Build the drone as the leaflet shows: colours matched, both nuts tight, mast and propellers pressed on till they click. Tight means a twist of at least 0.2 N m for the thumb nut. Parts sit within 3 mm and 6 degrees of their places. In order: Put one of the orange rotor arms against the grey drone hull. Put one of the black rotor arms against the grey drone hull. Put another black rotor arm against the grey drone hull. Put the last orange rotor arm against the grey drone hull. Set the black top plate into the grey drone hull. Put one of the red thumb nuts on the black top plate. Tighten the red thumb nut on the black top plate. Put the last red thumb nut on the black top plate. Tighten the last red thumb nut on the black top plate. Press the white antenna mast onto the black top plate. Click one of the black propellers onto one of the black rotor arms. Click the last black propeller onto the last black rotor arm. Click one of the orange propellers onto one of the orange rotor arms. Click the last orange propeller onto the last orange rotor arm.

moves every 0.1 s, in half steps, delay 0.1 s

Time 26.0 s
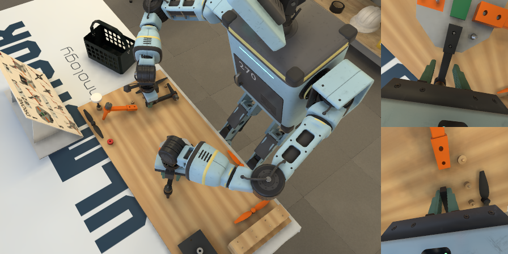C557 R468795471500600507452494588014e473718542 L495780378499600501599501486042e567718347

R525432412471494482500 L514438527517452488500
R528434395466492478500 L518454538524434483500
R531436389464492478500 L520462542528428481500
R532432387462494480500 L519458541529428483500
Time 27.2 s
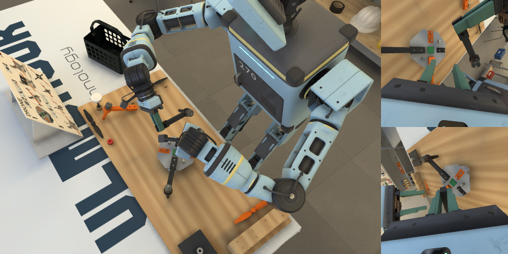C557 R485755411541574447455567559014e467722517 L505748402487582555523448583042e581722339

R503494490495500496500 L510460536529426483500
R501496493 L509464533528432484500
L501482534521448486500
L492502535515466491500e495508506
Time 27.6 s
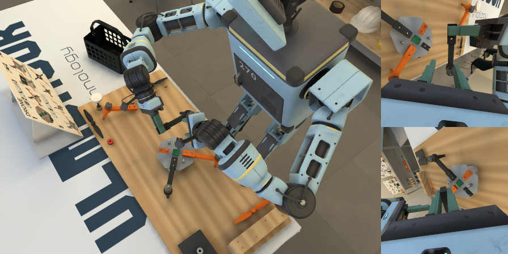C557 R487753408543571444457570556014e468723515 L507739410465573559472432568042e588724337

R500500500 L489514527508482493500
L490514515
L494510508500498500500
L496506505
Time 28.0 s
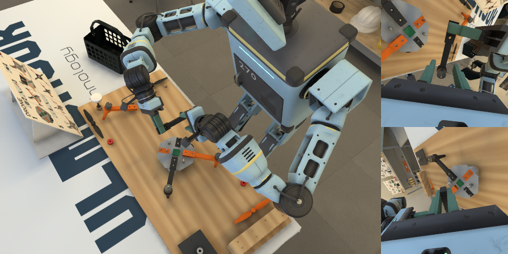C557 R486753407543571444457570556014e468723515 L505741415459571557458430557042e586726338

hold
L500502500
hold
hold
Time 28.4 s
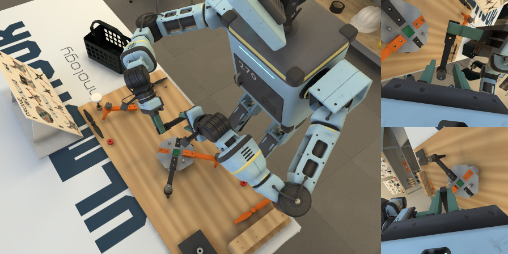C557 R487753407543571444456570556014e468723515 L505742416458571557458429557042e586726339

L495508509
L491520518
L484530526
L482534529
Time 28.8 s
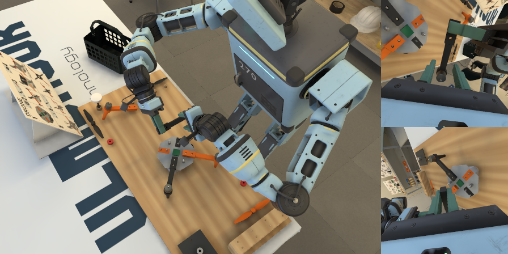C557 R487753407543571444456570556014e468723515 L504744418458571557458429557042e585728340

L483532527
L486524520
L492512509
hold
